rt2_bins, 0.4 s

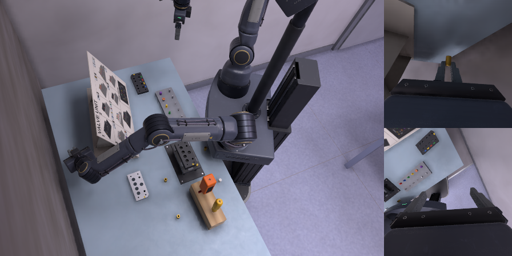R 359 -265 321, 0 0 -100, 0 -100 0, 110. L 735 282 65, 57 -59 -58, 72 69 0, 13. Base. Camera 339 835 1349, -7 -50 -86, -99 -8 12

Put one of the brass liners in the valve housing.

0 128 128 128 128 128 128 0 86 174 147 128 128 128 255 128 128 128
